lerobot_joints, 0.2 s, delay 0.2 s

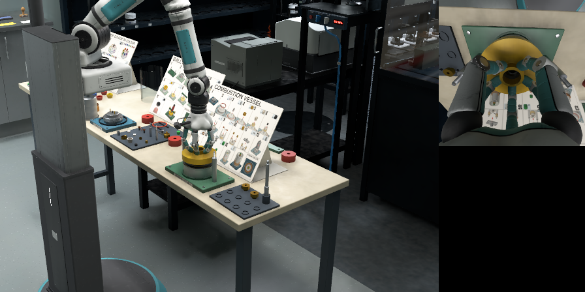R joints 53 43 122 -1 14 -89, 307 -327 965, 0 0 -100, 80 60 0, 38, tips 0 -27 146, 26 -8 146, 16 21 146, -15 22 146, -25 -8 146. Torso joints 902. Base. Camera -909 -1968 1855, 57 72 -40, 78 -62 1
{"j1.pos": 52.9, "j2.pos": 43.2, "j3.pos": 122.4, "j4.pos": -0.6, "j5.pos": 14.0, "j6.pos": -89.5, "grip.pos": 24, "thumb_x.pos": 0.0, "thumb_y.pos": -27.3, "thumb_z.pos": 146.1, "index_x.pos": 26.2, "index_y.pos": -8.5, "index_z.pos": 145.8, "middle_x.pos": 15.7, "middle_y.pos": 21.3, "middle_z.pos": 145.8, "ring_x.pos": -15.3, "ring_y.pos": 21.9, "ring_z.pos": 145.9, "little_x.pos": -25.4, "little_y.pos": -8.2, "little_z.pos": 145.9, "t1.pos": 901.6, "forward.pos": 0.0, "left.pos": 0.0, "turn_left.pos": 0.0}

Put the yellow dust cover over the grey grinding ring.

{"j1.pos": 52.7, "j2.pos": 44.6, "j3.pos": 121.9, "j4.pos": -1.3, "j5.pos": 13.1, "j6.pos": -88.6, "grip.pos": 14, "thumb_x.pos": 0.0, "thumb_y.pos": 2.9, "thumb_z.pos": 127.7, "index_x.pos": -14.7, "index_y.pos": 1.0, "index_z.pos": 116.8, "middle_x.pos": -7.4, "middle_y.pos": -12.6, "middle_z.pos": 115.9, "ring_x.pos": 5.8, "ring_y.pos": -14.0, "ring_z.pos": 116.9, "little_x.pos": 12.8, "little_y.pos": 6.0, "little_z.pos": 115.9, "t1.pos": 901.7, "forward.pos": 0.1, "left.pos": 0.0, "turn_left.pos": 0.0}
